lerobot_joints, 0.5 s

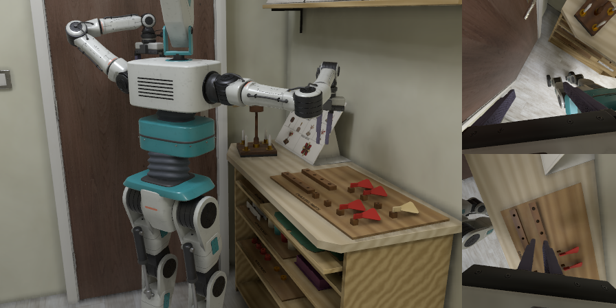R joints 110 99 -97 114 -85 104 -12, 299 -487 1026, -4 4 -100, 46 -89 -5, 20. L joints 17 124 17 124 137 -96 37, 262 326 1198, 0 0 -100, 0 -100 0, 128. Torso joints 409. Base. Camera -1308 -1155 1492, 79 53 -29, 56 -83 -1
{"right_j1.pos": 109.6, "right_j2.pos": 99.5, "right_j3.pos": -97.4, "right_j4.pos": 113.6, "right_j5.pos": -85.4, "right_j6.pos": 104.1, "right_j7.pos": -12.3, "right_grip.pos": 16, "left_j1.pos": 16.6, "left_j2.pos": 124.1, "left_j3.pos": 16.5, "left_j4.pos": 124.5, "left_j5.pos": 136.9, "left_j6.pos": -96.2, "left_j7.pos": 37.1, "left_grip.pos": 100, "t1.pos": 408.5, "forward.pos": 0.0, "left.pos": 0.0, "turn_left.pos": 0.0}

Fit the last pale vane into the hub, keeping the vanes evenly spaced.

{"right_j1.pos": 108.5, "right_j2.pos": 111.3, "right_j3.pos": -98.8, "right_j4.pos": 96.9, "right_j5.pos": -94.0, "right_j6.pos": 102.6, "right_j7.pos": -11.4, "right_grip.pos": 16, "left_j1.pos": 16.5, "left_j2.pos": 124.2, "left_j3.pos": 16.6, "left_j4.pos": 124.5, "left_j5.pos": 136.9, "left_j6.pos": -96.1, "left_j7.pos": 37.1, "left_grip.pos": 100, "t1.pos": 408.5, "forward.pos": -0.1, "left.pos": 0.0, "turn_left.pos": 0.0}
